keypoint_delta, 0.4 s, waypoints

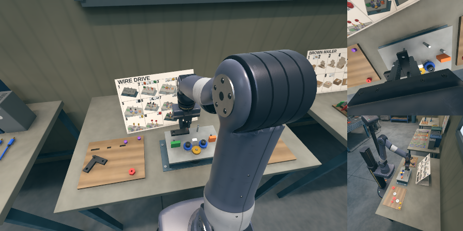R 51 523 442, 0 100 0, 99 0 16, 25. Base. Head -10 46. Camera 677, 0 72 70, 100 0 0

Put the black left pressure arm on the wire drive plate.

R501507500525500504475500496
